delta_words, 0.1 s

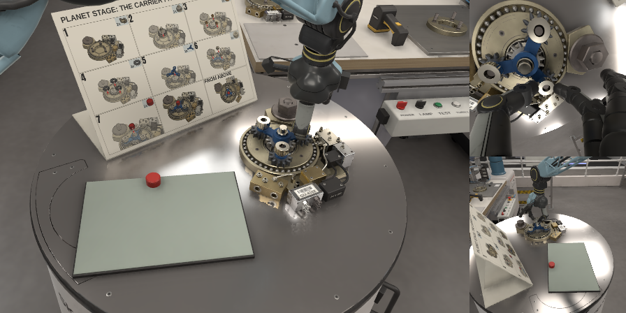R 188 510 681, 7 98 17, 31 -18 93, 23, tips 0 -27 176, 30 96 176, 0 20 177, -30 95 176. Base. Camera 584, 5 67 74, 100 -7 0

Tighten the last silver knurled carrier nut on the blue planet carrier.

R left 1 down 1 away 1 ccw 5 close 15t500519493i500500500m500476490r500500500 B500500500
